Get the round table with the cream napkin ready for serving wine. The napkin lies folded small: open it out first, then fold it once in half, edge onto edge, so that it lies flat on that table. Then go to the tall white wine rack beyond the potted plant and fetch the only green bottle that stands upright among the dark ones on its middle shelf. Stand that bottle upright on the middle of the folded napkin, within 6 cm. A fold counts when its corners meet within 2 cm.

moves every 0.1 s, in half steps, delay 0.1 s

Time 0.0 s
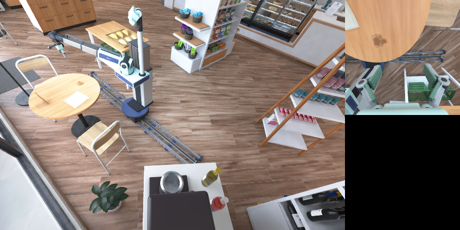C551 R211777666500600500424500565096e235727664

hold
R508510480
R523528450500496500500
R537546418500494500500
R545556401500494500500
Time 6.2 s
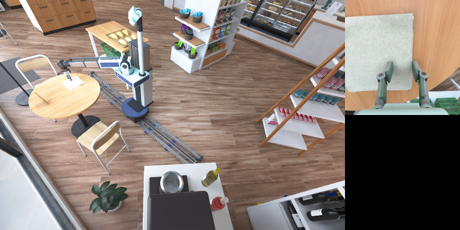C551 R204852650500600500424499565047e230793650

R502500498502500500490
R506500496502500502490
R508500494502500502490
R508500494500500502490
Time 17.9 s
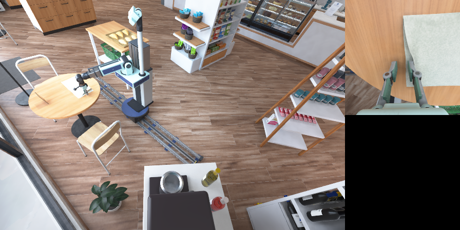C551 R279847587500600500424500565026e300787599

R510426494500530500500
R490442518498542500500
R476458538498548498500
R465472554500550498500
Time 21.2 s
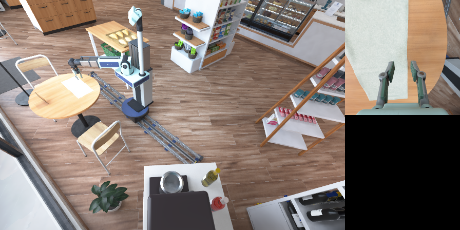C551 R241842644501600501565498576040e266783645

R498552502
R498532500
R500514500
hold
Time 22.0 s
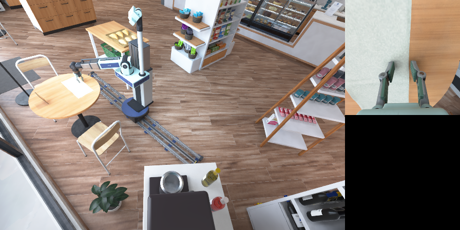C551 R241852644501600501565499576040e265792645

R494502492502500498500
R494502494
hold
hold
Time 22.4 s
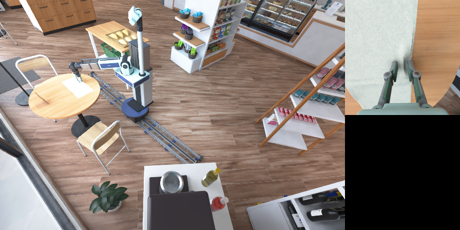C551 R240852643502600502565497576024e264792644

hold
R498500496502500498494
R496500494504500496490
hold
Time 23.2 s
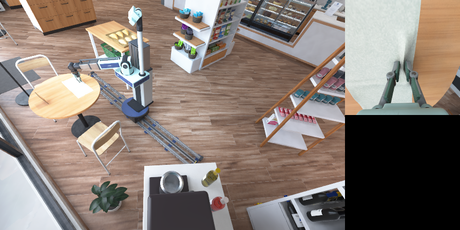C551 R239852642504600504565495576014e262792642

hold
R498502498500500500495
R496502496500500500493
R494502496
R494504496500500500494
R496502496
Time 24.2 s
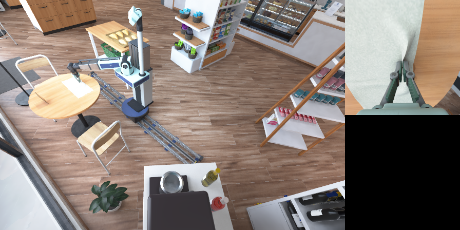C551 R238852641504600504565495576002e261792641

R500498498
R498484496496500504500
R496466494494500506500
R492446492492500506500
R488436488
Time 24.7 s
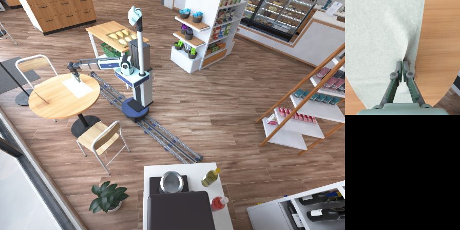C551 R238850641502600502565497576002e261790642

R484432484
R484438480
R488458486500500502500
R494480492
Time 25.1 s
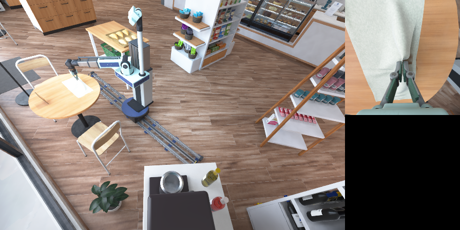C551 R236839638500600500565500576002e260781641

hold
hold
hold
R484470480
R464442460
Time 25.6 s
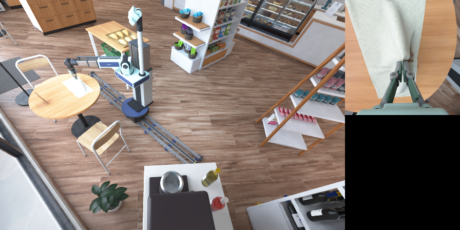C551 R235836637500600500565500576002e260779640

R447424437
R437426425
R429438415
R423450409
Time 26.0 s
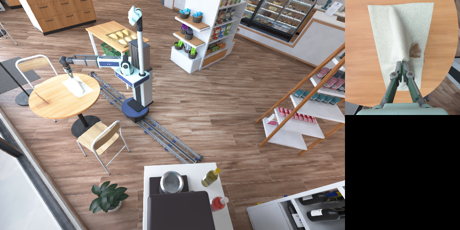C551 R227825628500600500565500576002e252769632

R419466405
R419480405
R425494409
R433502421
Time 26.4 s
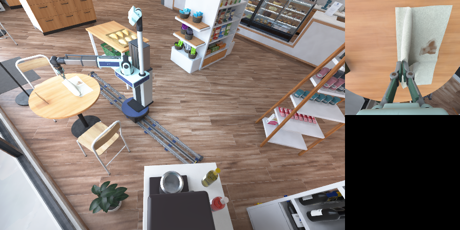C551 R214818613500600501565500576002e238763618

R457504447
R478502474
hold
hold
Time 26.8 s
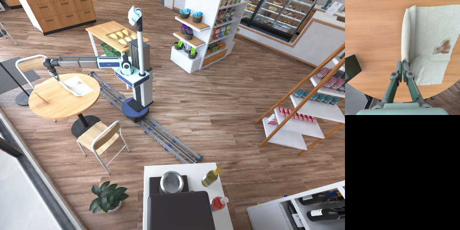C551 R205819602500600500565500576002e229763609

hold
hold
hold
hold
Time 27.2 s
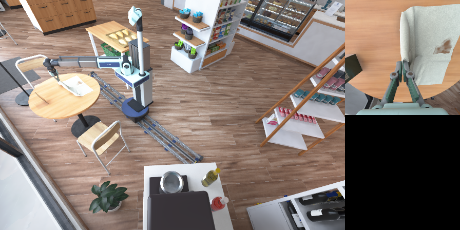C551 R205819602500600500565500576002e229763609

hold
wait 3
R474514470
R449530441
R431550419
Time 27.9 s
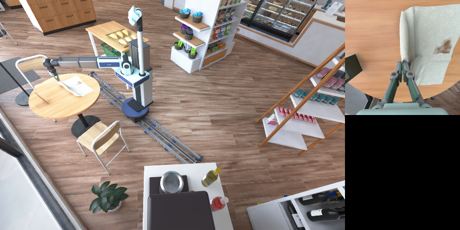C551 R203820600499600500565500576002e226765605

R429566417
R435580421
R443592431
R457596447
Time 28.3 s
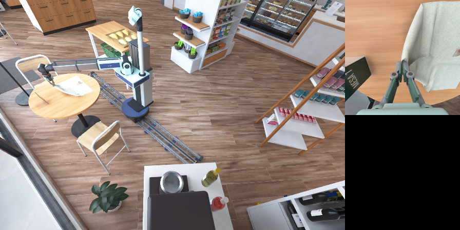C551 R193829588500600501565500576002e216773595

R470596464
R480584478
R488570488
R494544494
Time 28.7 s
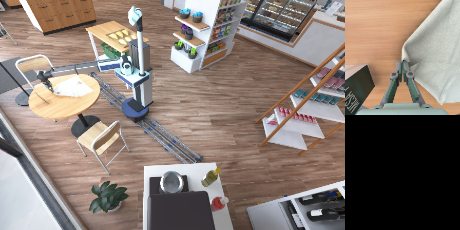C551 R186845580500600500565500576002e210787588

hold
hold
hold
R498504496500500500512
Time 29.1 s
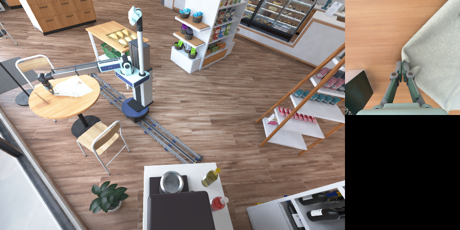C551 R186851579500600500565500576002e209792588

R494506494500500500524
R490506490
R488504486
R482500478
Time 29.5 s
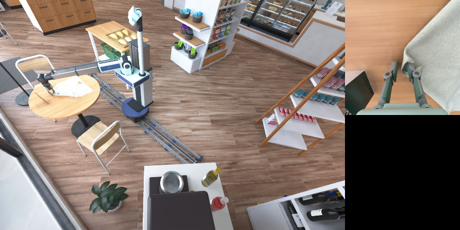C551 R185851578500600500565500576026e209792587

R476500470
R468496464
R466490462
R468466464
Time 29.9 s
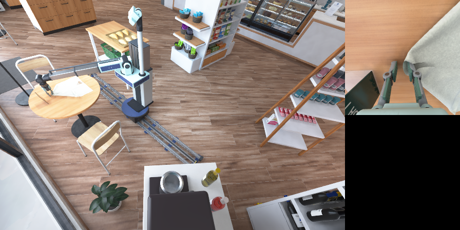C551 R181851574500600500565500576026e205792583

R476442470500498500534
R498418492500490500500
R524412516500482500500
R555426545500476500500
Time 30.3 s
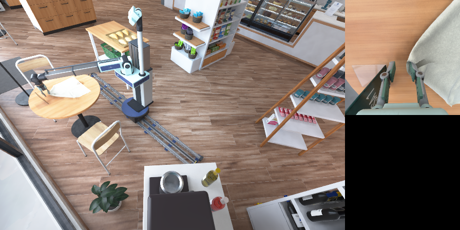C551 R178841569500600500562500578058e202782579

R581446565500474500500
R595464577500474500500
R601468581500474500500
R603472583500474498500
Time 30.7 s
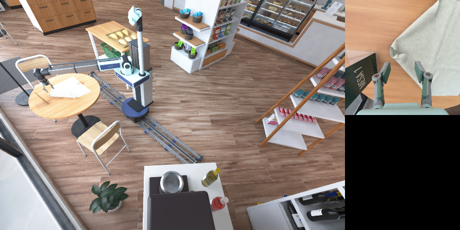C551 R189832578499600500552500586060e212776587

R603472583500476498500
R603472583500476498500
R603470583500474500500
R603472583500474500500
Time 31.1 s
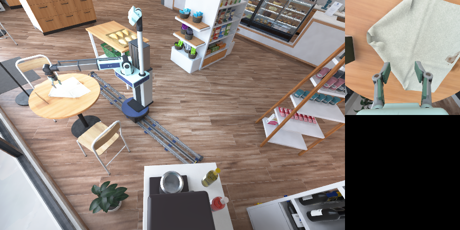C551 R206828592500600500538500592060e230771600

R601472581500474500500
R595474575500476500500
R581476565502480500500
R555484545502488498500
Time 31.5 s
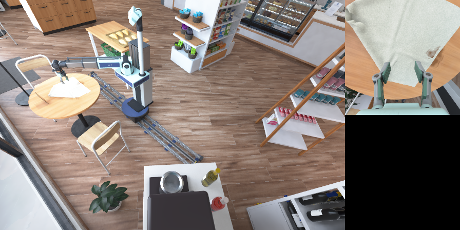C551 R224823606500600499524501597060e248767613

hold
R508500506500498498500
hold
hold
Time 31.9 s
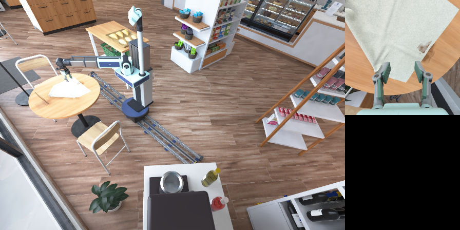C551 R231821612500600500518500598060e255765618

hold
R488526492500494500480
R476556482502490500500
R462582474502484500500
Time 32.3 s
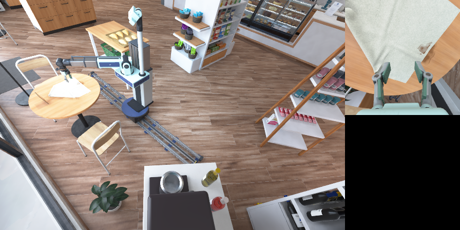C551 R230823611500600500516500599060e254766618

R458592470502482500500
R460594470502482500500
R464590472502484500500
R472580480
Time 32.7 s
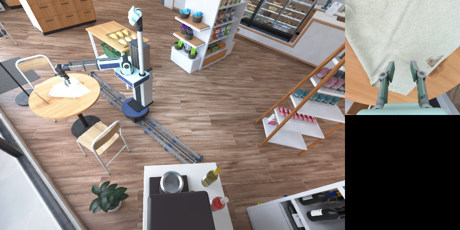C551 R222840605501600501505499600040e246782612

R482570488500494502500
R492556496
R498542498
R500526500
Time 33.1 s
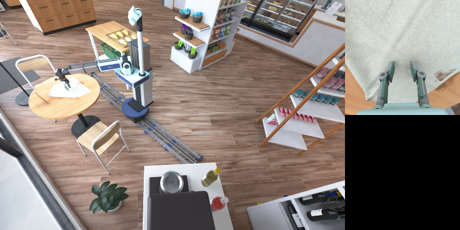C551 R220851604500600502503498600040e244791610

hold
hold
R500502496500500500490
R500500492502500500490
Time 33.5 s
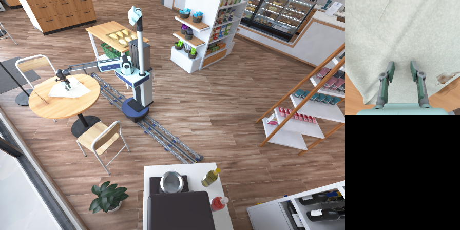C551 R220852604500600501503499600040e244792610

R500500488502500498490
R500500486502500498490
R498502490502500500490
hold
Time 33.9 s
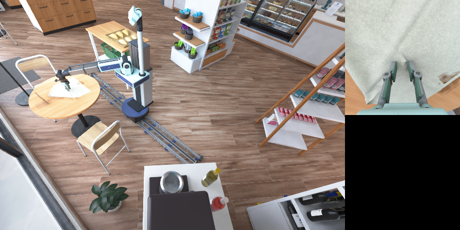C551 R220852602500600502503498600020e244792608

hold
R500502500
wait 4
R500502496500500500490
R500502492500500500490
R500502488500500500490
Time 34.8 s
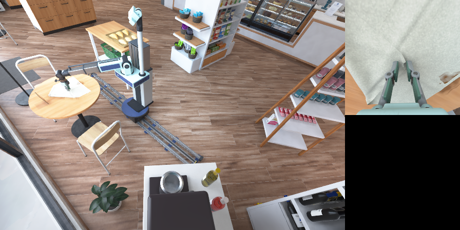C551 R220852602500600502502498600020e244792608

R500502486500500498491
R500502490500500500497
hold
R500502500500500500500
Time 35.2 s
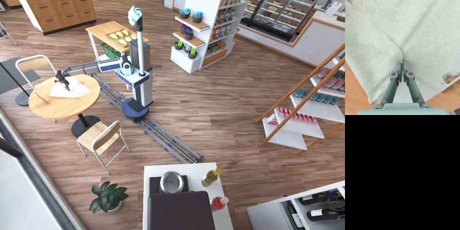C551 R220852600500600502502498600003e244792606

R500502500500500500495
hold
hold
hold
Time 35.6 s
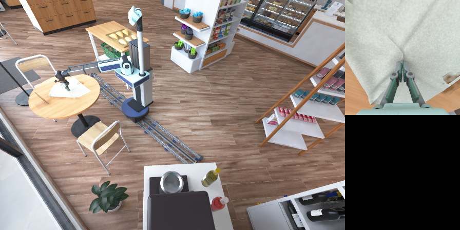C551 R220852599500600502502498600002e244792606

R500496500
R500474494498500500500
R500448488496500500500
R500424476
R500418468498498500500
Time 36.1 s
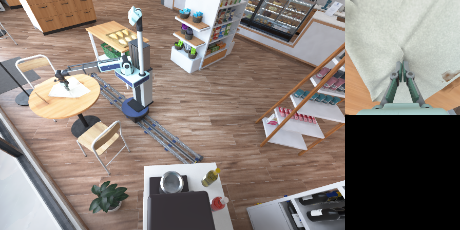C551 R220848599500600501502499600002e244789606

R500440472
hold
hold
R500498500
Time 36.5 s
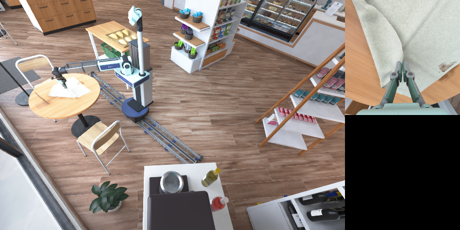C551 R220837594500600501502500600002e244780602

hold
hold
hold
R502474472
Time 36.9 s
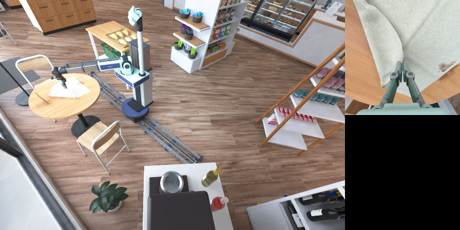C551 R220837594500600500501500600002e244780602

R503448444500498500500
R503434412500496500500
R505438398
R505456386498496498500
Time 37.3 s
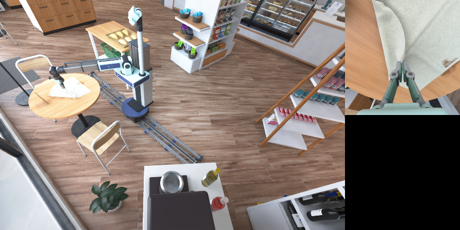C551 R221829585500600500500500600002e244774596

R505470380498496500500
R505492376498494500500
R505510376500494500500
R505530378
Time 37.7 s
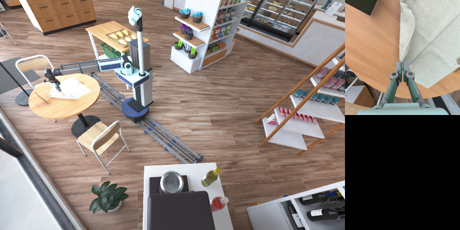C551 R222825562500600500497500600002e244769573

R505548384500496500500
R505566396498496500500
R505578412498496500500
R503586432
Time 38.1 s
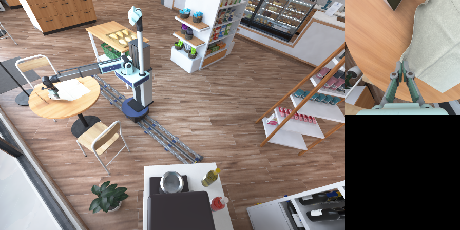C551 R222833545500600500495500600002e243775560

R503586452500498500500
R502576470500498500500
R502562484
R500540492
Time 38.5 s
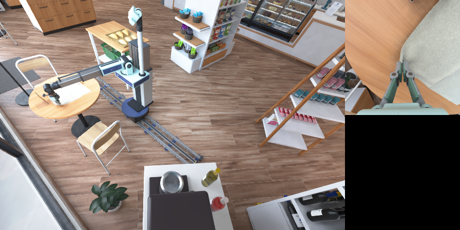C551 R223847537500600500494500600002e243787551

hold
R500506500
hold
hold
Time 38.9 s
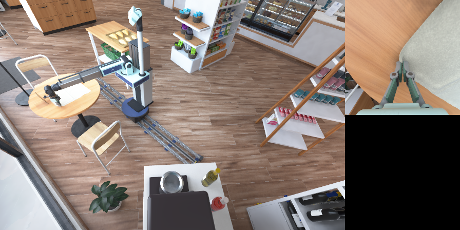C551 R223851536500600500494500600002e243792550

R500500500
R500500496500500500512
R500502492
R500504488500500500522
R500504486
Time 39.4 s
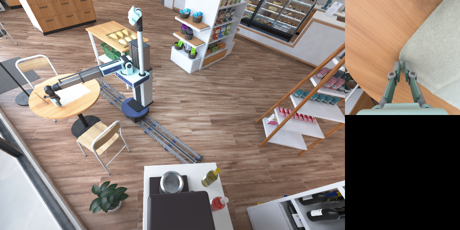C551 R223851535500600500494500600017e243792549

R502502478
R502502468
R504498458
R503494452
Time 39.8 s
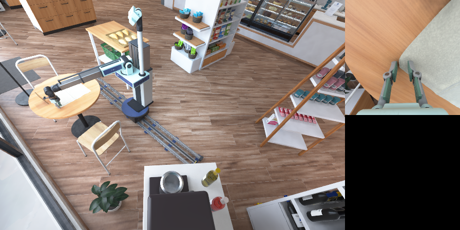C551 R223852531500600500494500600026e243792545

R503476452
R503454456
R502434470500508500534
R498422488500524500500
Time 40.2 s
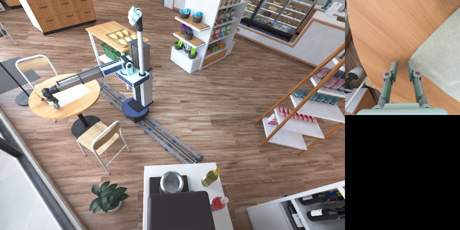C551 R223847523500600500494500600026e243787538

R492430516500538500500
R481448544500544500500
R473468566500546500500
R467478578500548500500
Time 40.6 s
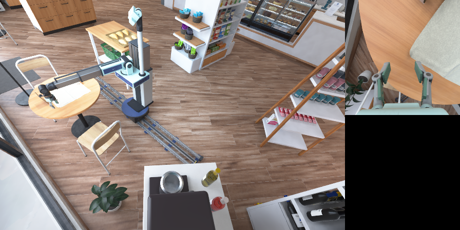C551 R222836525500600500511500599060e242779540

R467482584500548500500
R465484586500548500500
R465486586500548500500
R465486586500546500500
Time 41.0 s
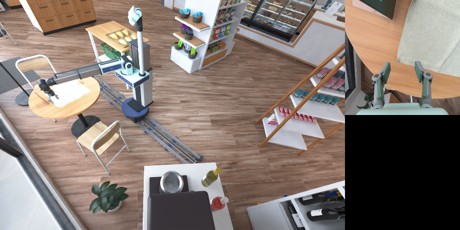C551 R216833541500600500542500591060e236775556

R465486586500546500500
R467486586500546500500
R465486586500548500500
R465486586500548500500
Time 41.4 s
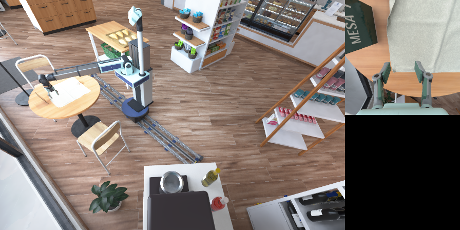C551 R211830554500600500563500578060e233774566

R465484586502548500500
R465484586502548500500
R465484584502546500500
R465486586500546500500
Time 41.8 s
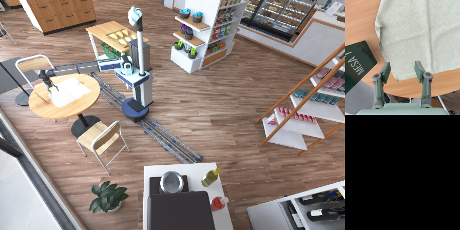C551 R205828568500600500582500557060e227772579

R465486584500546500500
R467486586500548500500
R467484586500548500500
R465486584500548500500
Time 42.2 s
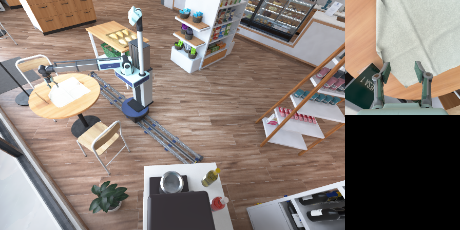C551 R199825583500600500595500532060e222769592

R471488570502538500500
R482494542
hold
R498498504500502502500
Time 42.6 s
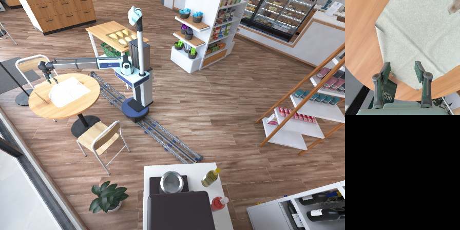C551 R194823595500600500600500509060e218767602

hold
hold
R498536496500500500480
R496572492500498498500
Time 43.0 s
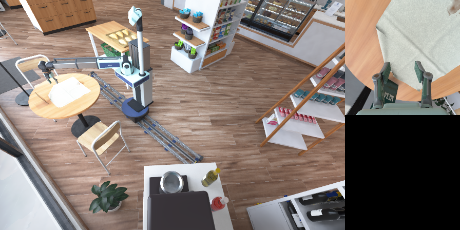C551 R194823595500600500600500508060e218768602

R494602490
R494608488500498498500
R494600492500498498500
R496588494
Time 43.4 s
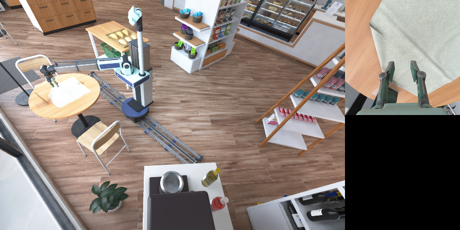C551 R193839594501600500600499509040e216784601

R498570496
R500554498
R500532500
hold
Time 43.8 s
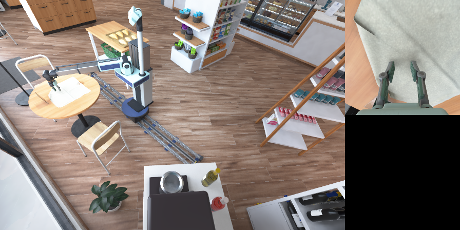C551 R192851593501600500600499510040e215791600

hold
R496502500500500500491
R492500500500500498482
R488500498
